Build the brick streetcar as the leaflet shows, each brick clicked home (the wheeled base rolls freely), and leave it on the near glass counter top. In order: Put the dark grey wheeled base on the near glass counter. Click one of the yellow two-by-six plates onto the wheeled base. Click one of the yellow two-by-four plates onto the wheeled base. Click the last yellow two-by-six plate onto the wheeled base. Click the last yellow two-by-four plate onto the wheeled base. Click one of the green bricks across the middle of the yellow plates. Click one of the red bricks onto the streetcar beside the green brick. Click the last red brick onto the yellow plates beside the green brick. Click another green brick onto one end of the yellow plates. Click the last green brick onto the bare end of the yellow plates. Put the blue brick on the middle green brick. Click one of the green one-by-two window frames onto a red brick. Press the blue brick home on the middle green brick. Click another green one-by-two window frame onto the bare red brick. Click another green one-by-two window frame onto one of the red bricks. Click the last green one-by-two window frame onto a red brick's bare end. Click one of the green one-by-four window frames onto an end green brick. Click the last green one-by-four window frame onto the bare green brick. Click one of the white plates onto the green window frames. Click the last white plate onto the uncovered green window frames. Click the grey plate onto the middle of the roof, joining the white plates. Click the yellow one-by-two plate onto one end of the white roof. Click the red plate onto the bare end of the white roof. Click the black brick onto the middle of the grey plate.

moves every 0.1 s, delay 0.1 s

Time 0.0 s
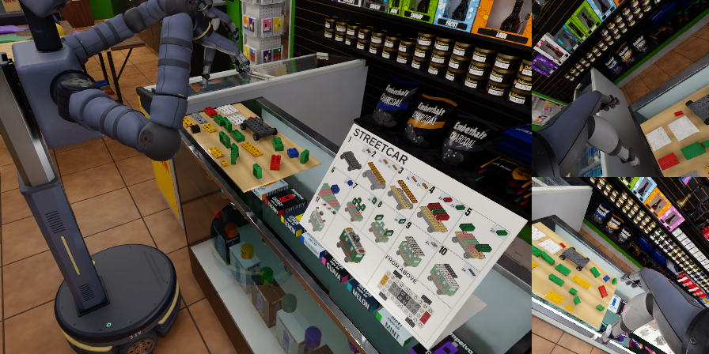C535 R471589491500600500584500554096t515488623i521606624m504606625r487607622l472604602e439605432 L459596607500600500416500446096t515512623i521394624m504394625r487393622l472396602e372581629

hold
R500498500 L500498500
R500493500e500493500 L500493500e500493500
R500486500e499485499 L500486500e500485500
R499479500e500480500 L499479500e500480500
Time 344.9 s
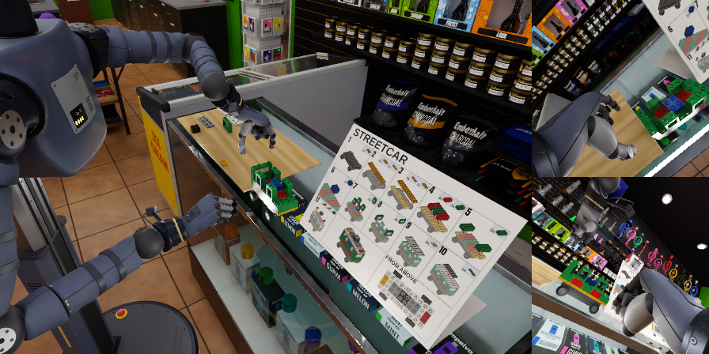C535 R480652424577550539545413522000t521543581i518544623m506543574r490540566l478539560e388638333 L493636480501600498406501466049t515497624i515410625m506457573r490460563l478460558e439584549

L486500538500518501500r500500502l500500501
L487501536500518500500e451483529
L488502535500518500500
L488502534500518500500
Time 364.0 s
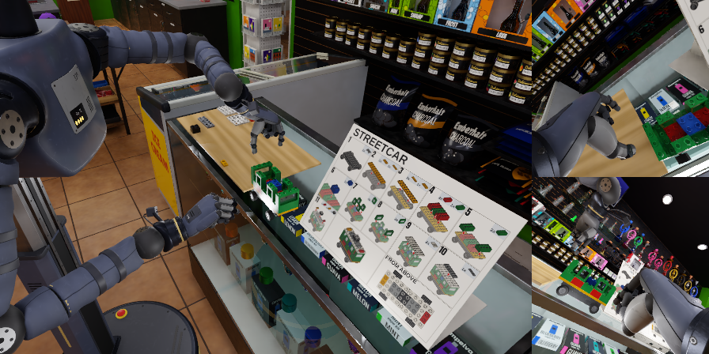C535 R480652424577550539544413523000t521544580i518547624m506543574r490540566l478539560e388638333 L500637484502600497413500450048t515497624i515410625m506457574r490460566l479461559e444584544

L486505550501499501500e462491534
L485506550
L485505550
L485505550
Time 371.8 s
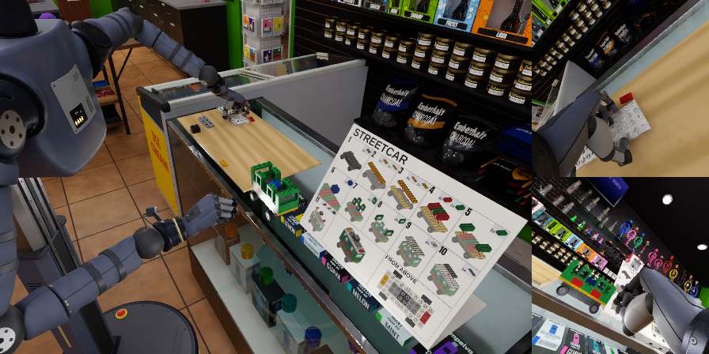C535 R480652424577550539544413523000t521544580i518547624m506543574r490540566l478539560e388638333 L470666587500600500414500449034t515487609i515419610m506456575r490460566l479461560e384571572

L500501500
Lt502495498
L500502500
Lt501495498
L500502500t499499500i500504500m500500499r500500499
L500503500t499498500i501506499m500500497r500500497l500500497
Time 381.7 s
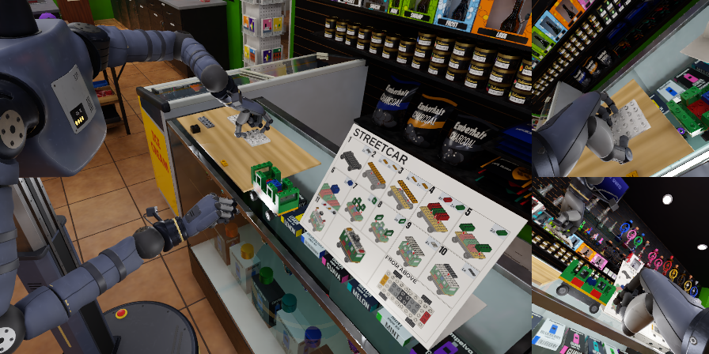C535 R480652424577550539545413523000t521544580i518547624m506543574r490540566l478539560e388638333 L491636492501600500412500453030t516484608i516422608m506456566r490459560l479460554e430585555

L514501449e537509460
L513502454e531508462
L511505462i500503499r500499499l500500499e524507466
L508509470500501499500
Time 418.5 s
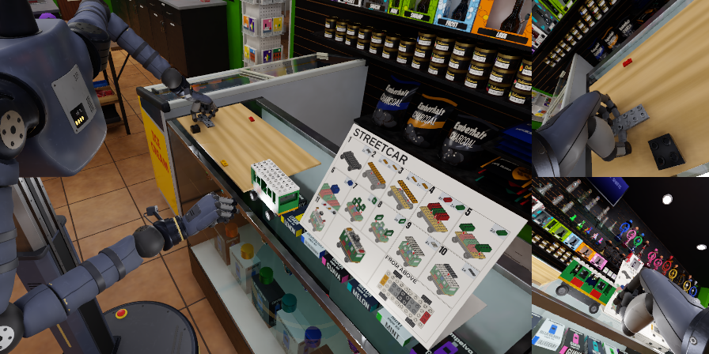C535 R480651424578550538545413523000t521544580i518547624m506543574r490540566l478539560e386639335 L439665582502600501416502446015t517475606i517433608m506457569r490460562l479460556e359561568

L500476499
hold
hold
hold
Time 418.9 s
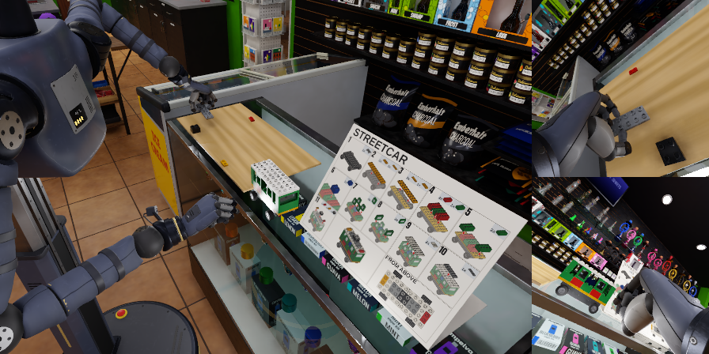C535 R480651424578550538545413522000t521544580i518547624m506543574r490540566l478539560e386639335 L438655582502600501416502446015t517475606i517433608m506457569r490459561l478460556e356555567

hold
L503489496e495498498
L507478490e495493497
L514476479499500499500
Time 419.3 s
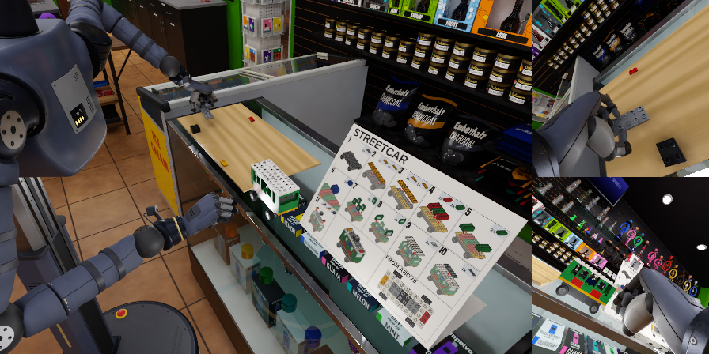C535 R480652424578550538545413523000t521544580i518547624m506543574r490540566l478539560e386639335 L439654581502600501416502446015t517475606i517433608m506457569r490459561l478460556e356555566

L521481469
L528485462499501499500
L531488459498501498500
L531489457498501498500
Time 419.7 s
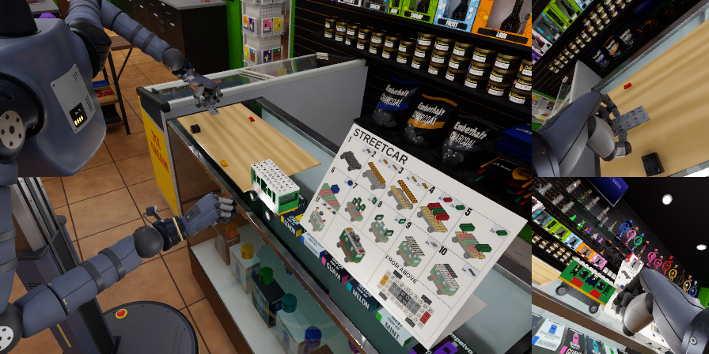C535 R480651424578550538545413522000t521544580i518547624m506543574r490540566l478539560e386639335 L447645569503600500416503446015t517475606i517433608m506457569r490459561l478460556e357555567

L531490457498501498500
L531490457498501498500
L531489456498501498500
L531489456498501498500
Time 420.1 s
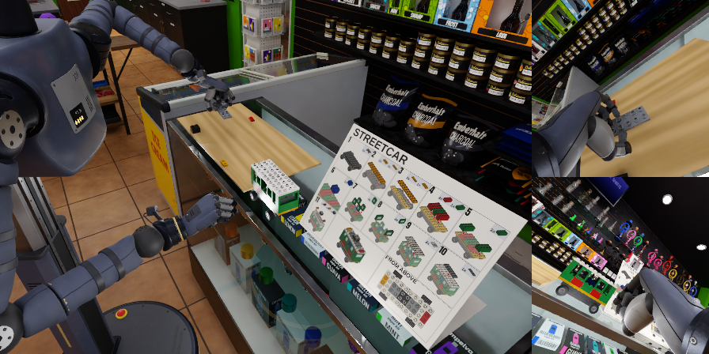C535 R480651424578550538545413523000t521544580i518547624m506543574r490540566l478539560e386639335 L461641551506600497415503447015t517475606i517433608m506457569r490459561l478460556e369562571

L531490457498501498500
L530491456498501498500
L529492454498501498500
L526494453497501498500
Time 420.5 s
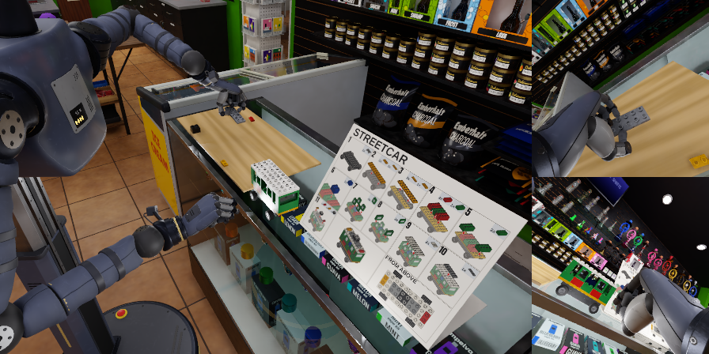C535 R480651424578550538545413523000t521544580i518547624m506543574r490540566l478539560e386639335 L474636532509599494415504448015t517475606i517433608m506457569r490459561l478460556e387570572

L524495452497501498500
L522497451498501498500e551517485
L520499450498501498500e552515480
L519499449498501498500e550515477
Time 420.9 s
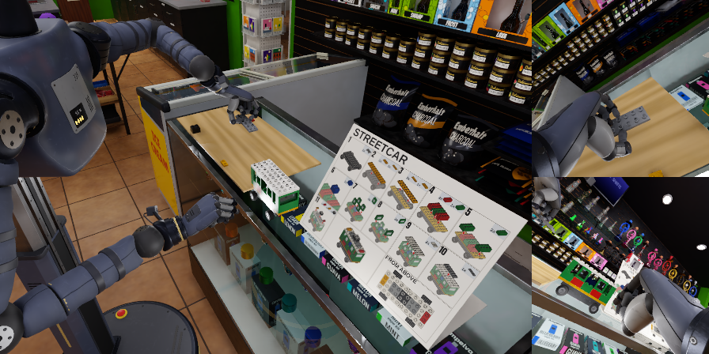C535 R480652424578550538545413523000t521544580i518547624m506543574r490540566l478539560e386639335 L485634511511599490414505449015t517475606i517433608m506457569r490459561l478460556e408578568

L518500448498501498500e548516473
L518500449498501498500e546515469
L518500449498501498500e543513467
L518500449498501498500e541512463
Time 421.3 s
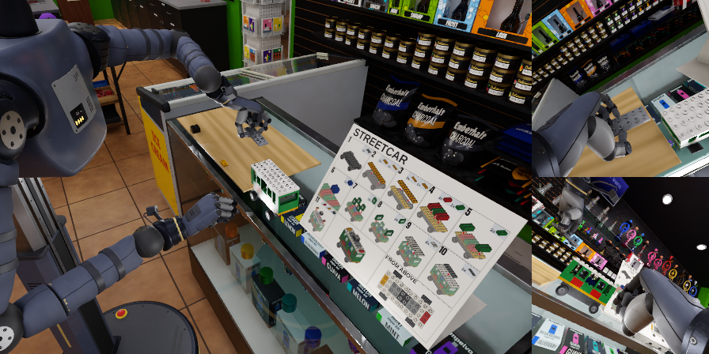C535 R480651424578550538545413522000t521544580i518547624m506543574r490540566l478539560e386639335 L493634489514598487413506450015t517475606i517433608m506457569r490459561l478460556e429585556

L517500450498501498500e537511461
L516502453e532510462
L515503457499500499500e527509463
L512507465499500499500e519509470
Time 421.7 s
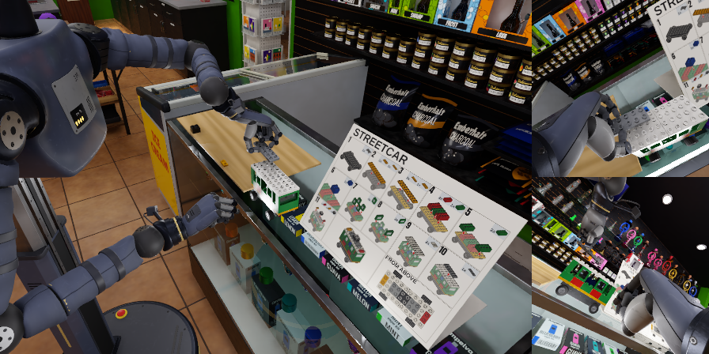C535 R480651424578550538545413522000t521544580i518547624m506543574r490540566l478539560e386639335 L500635468516597484413506451015t517475606i517433608m506457569r490459561l478460556e445590540

L509512473499501499500e512510476
L506515484499501499500e506509485
L503514492e502507493
L501509498
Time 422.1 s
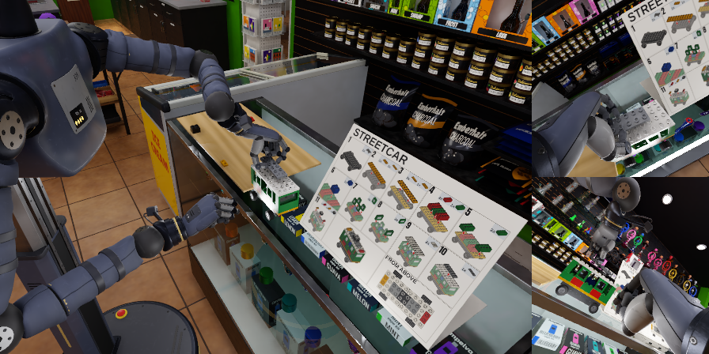C535 R480652424578550538545413522000t521544580i518547624m506543574r490540566l478539560e386639335 L504639456517597483413507452015t517475606i517433608m506457569r490459561l478460556e451593529

hold
L499500500
hold
hold
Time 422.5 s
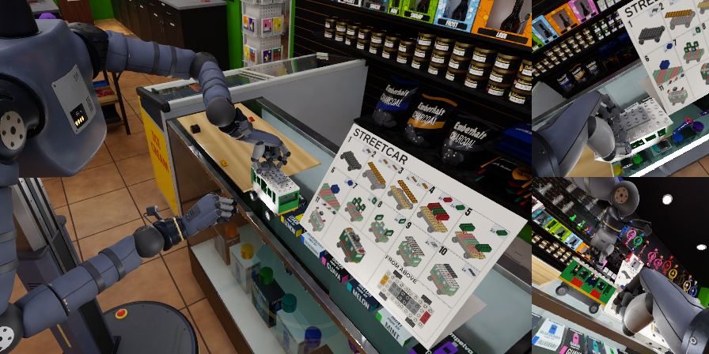C535 R480651424578550538545413522000t521544580i518547624m506543574r490540566l478539560e386639335 L505641455517597483413507452015t517475606i517433608m506457569r490459561l478460556e451595529

hold
L500501501495500498500
L500502501492501496500
L500503501494501496500
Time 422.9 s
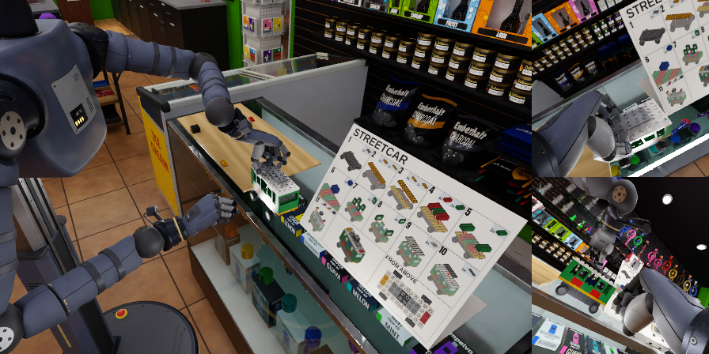C535 R481652424578550538545413522000t521544580i518547624m506543574r490540566l478539560e386639335 L505642455519596479413506451015t517475606i517433608m506457569r490459561l478460556e450595530

L500502501
L500503500
hold
L500502500
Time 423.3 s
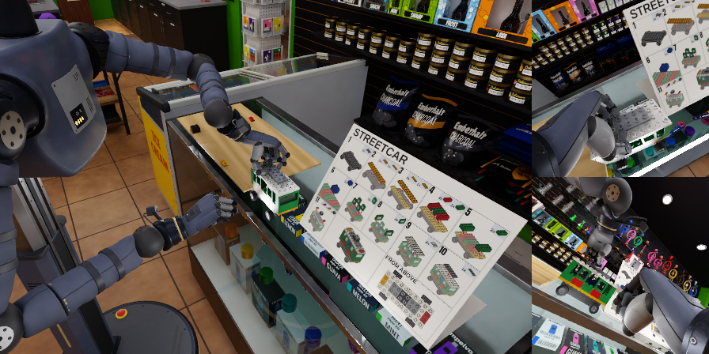C535 R480652424578550538545413523000t521544580i518547624m506543574r490540566l478539560e386639335 L505643455521594475413507452015t517475606i517433608m506457569r490459561l478460556e448597532

L500502500
hold
hold
hold
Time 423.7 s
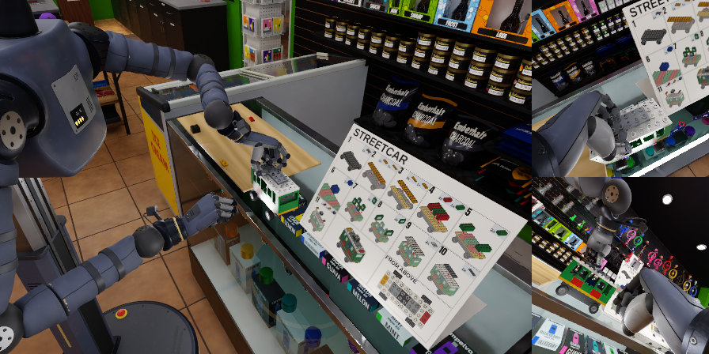C535 R480651424578550538545413523000t521544580i518547624m506543574r490540566l478539560e386639335 L505643455521594475413507452015t517475606i517433608m506457569r490459561l478460556e448597532

hold
hold
Lt499499499i501503499l500500499
Lt499499500i500501500
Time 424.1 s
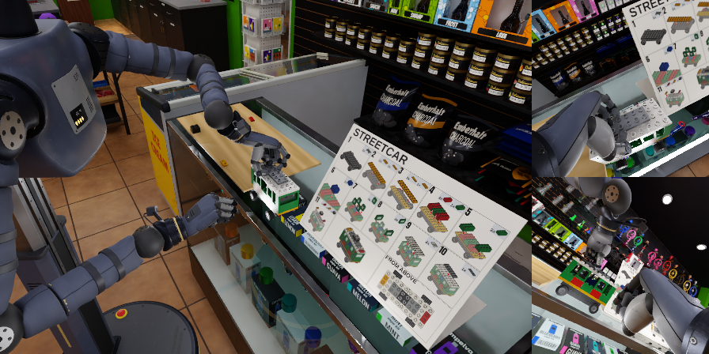C535 R480652424578550538545413522000t521544580i518547624m506543574r490540566l478539560e386639335 L505643455521595475413507452015t517475606i517433608m506457569r490459561l478460555e448597532

Lt500501500i500499500l500500501
Lt500502500i500498500l500500501
Lt500504501i500497500
Lt500503500i499495500m500500502r500500502l501500501
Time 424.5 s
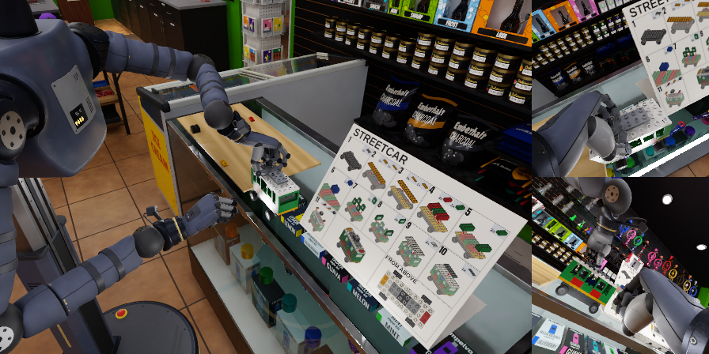C535 R480652424578550538545413522000t521544580i518547624m506543574r490540566l478539560e386639335 L505643455521595475413507452018t517477606i517431608m506457569r490459561l478460556e448597532

Lm500500503l501501502
Lm500500503r500500502l501501502
Lm500500503r500500502
Lr500500502l500500502
Lm500500502r500500502
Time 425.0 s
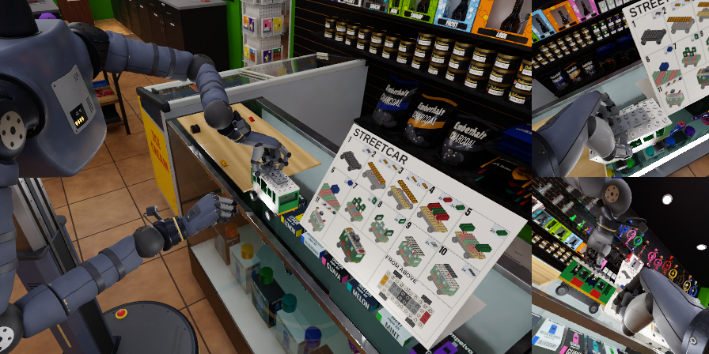C535 R480652424578550538545413522000t521544580i518547624m506543574r490540566l478539560e386639335 L505643455521595475413507452022t517479606i516427608m506457573r490459564l479461558e448597532

Lr500500502
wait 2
L500498500
L500496500
L500492500
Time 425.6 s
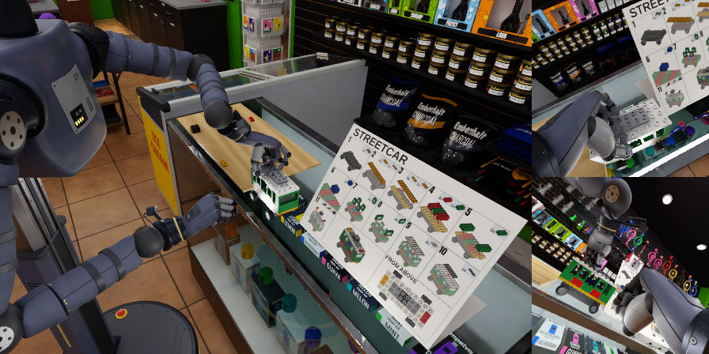C535 R480652424578550538545413522000t521544580i518547624m506543574r490540566l478539560e386639335 L505643455521595475413507452022t517479606i516427608m506457574r490460566l478461559e448597532

L499489500
L499492500
hold
hold
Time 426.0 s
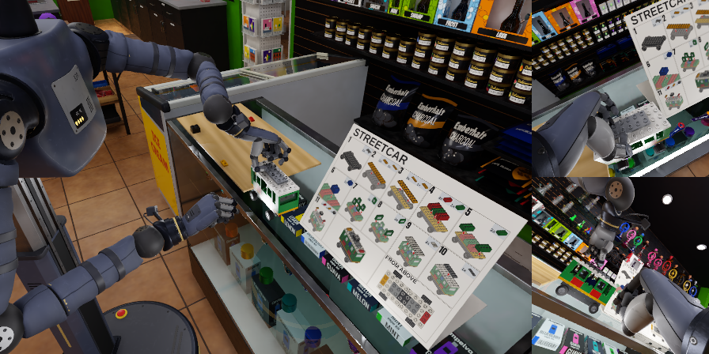C535 R480651424578550538545413522000t521544580i518547624m506543574r490540566l478539560e386639335 L505640455521594475413507452022t517479606i516427608m506457574r490460566l478461559e448596532

L501500498504500504500t500496500i501504500
L501500497509500508500t500495500i501505500
L502500495511499510500i500505500e516489479
L501500495512499510500i500505500
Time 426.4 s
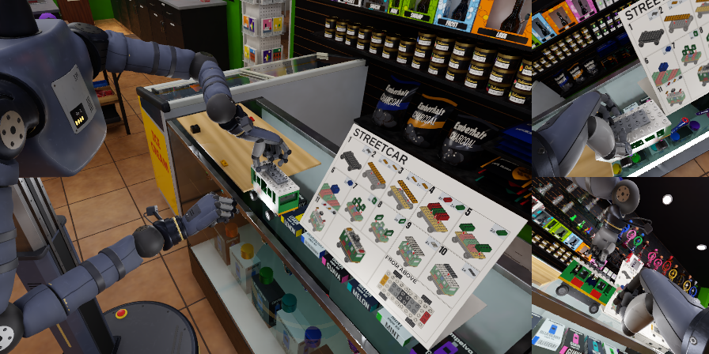C535 R480651424578550538545413523000t521544580i518547624m506543574r490540566l478539560e386639335 L505640455514598483412504452016t517475606i517431608m506457574r490460566l478461559e451595529

L501500496512500510500t500499500i500505500
L500501497511500509500t501498500i501505500
L500502498507500506500t501497500i501505500
L500505499t500496500i500505500
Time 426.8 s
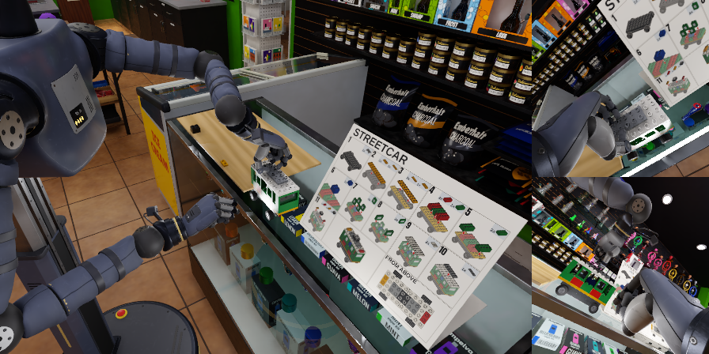C535 R480652424578550538545413522000t521544580i518547624m506543574r490540566l478539560e386639335 L505640453501600499412500452011t518473606i518437608m506457574r490460566l478461559e457591520

L500507500t500496500i501505500
L500508500t500497500i501504500
L499510501t500497500i500503500
L498513501t500497500
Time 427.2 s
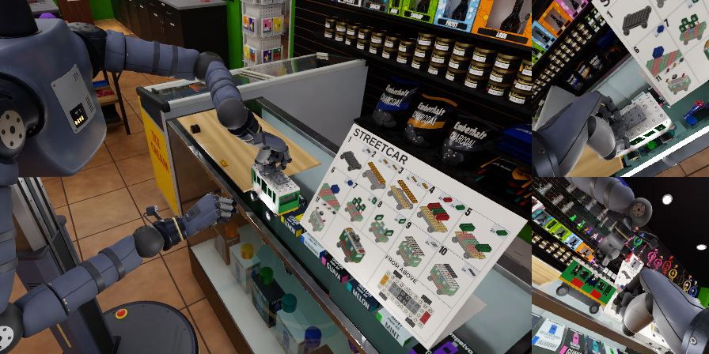C535 R480651424578550538545413522000t521544580i518547624m506543574r490540566l478539560e386639335 L505642453500600500412500452004t518468606i519442607m506457574r490460566l478461559e457591518

L497516501t500497498i500503500
L497520501t501496497m500500498r500500498l501500499
L497523502t501496498i501504501m500500497l501500498
L498526503t500496499i500504501r500500497
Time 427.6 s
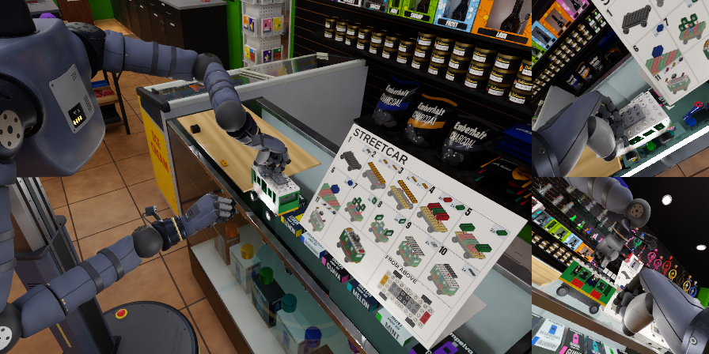C535 R480651424578550538544413522000t521544580i518547624m506543574r490540566l478539560e386639335 L505643453502600499412502452000t518466605i519444604m506457573r490459565l479461559e457593519

Lt500496499m500500498l500500498
Lt500496499i500502502m500499498
L500517503
L500511503t500495499i500504502r500499498l500499499e500500500
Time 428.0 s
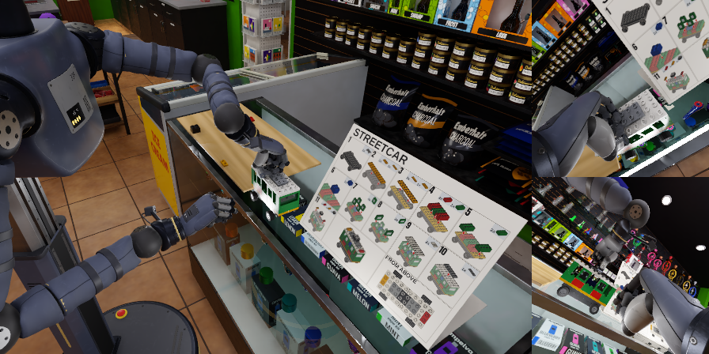C535 R479651424578550538544413522000t521544580i518547624m506543574r490540566l478539560e386639335 L504644453503600499412502452000t518464604i520446602m506456570r490460562l478461557e456593519

L501506502e501498500
L502502501t500494498i500505501m500500499l501500499e501498499
L501498501t500493496m500500498r500500499l501500499e501498499
L501494500t501492495i501505498m500500498r500500498l500500498e501496500
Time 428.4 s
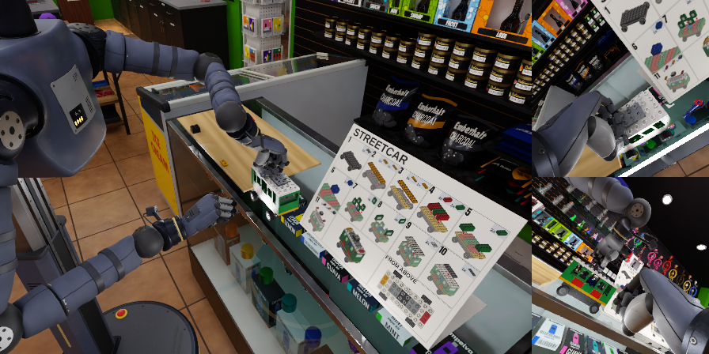C535 R480651424578550538545413522000t521544580i518547624m506543574r490540566l478539560e386639335 L504644453500600500412500452000t518465606i520448605m506456569r490459561l479460555e457592519

L501490500t501488494i502508497m500500497r500499498
L500487500t500492497i501506498m500500497r500499498l500499498
L499487500t499502503i499494503m500500507r500501506l501501505
L499486501t499502502
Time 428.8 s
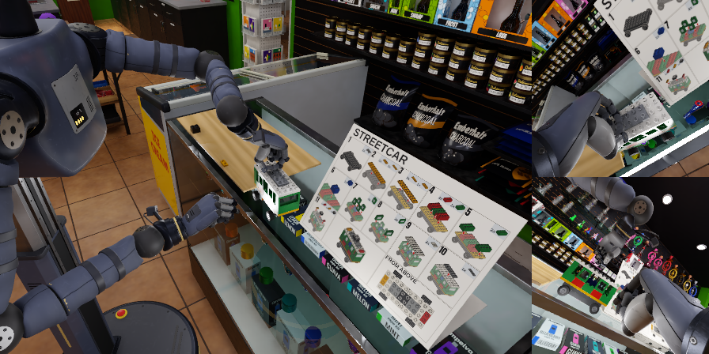C535 R480651424578550538545413522000t521544580i518547624m506543574r490540566l478539560e386639335 L504640453500600500412500452000t519461605i520450606m506456566r490458559l478459553e457590519

L497487506m500500506r500501505
L494490512m500500502r500500502l500500502
L491493517m500500501
L490495518r500500501
